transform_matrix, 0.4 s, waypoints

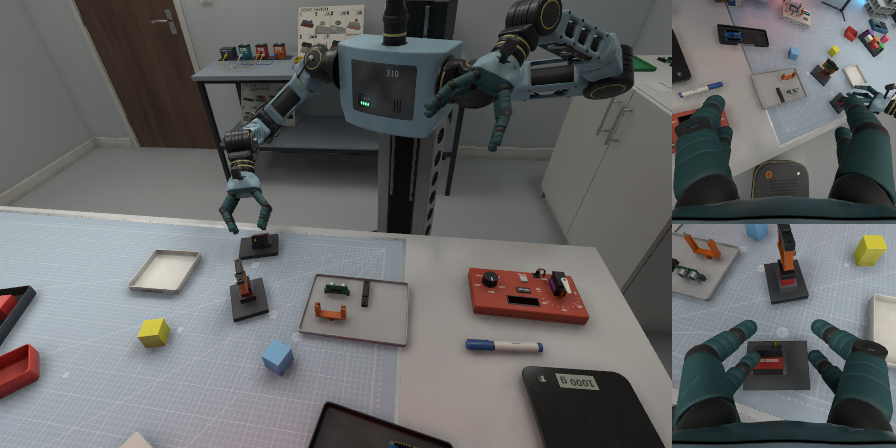R 577 -116 87, 57 51 -65, 67 -75 0, 52, tips 19 -34 131, 19 35 131, -19 35 131, -19 -35 130. L 358 301 347, 72 -21 -66, 2 -95 32, 112, tips 19 66 131, 19 -66 131, -19 -66 131, -19 66 131. Base. Camera 978 471 616, -62 -48 -63, -57 82 -6
right matrix: 0.486 0.667 0.565 0.577 0.431 -0.745 0.508 -0.116 0.760 -0.003 -0.649 0.087; gripper: 0.052; thumb: 0.019 -0.034 0.131; index: 0.019 0.035 0.131; middle: -0.019 0.035 0.131; ring: -0.019 -0.035 0.130
left matrix: 0.691 0.022 0.722 0.358 0.245 -0.947 -0.206 0.301 0.680 0.320 -0.660 0.347; gripper: 0.112; thumb: 0.019 0.066 0.131; index: 0.019 -0.066 0.131; middle: -0.019 -0.066 0.131; ring: -0.019 0.066 0.131
base: 0.000 0.000 0.000

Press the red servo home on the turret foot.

right matrix: 0.652 0.666 0.361 0.572 0.581 -0.746 0.325 -0.093 0.486 -0.002 -0.874 0.082; index: 0.019 0.034 0.131; middle: -0.019 0.034 0.131; ring: -0.019 -0.034 0.130
left matrix: 0.691 0.021 0.723 0.357 0.245 -0.947 -0.206 0.301 0.680 0.320 -0.660 0.347
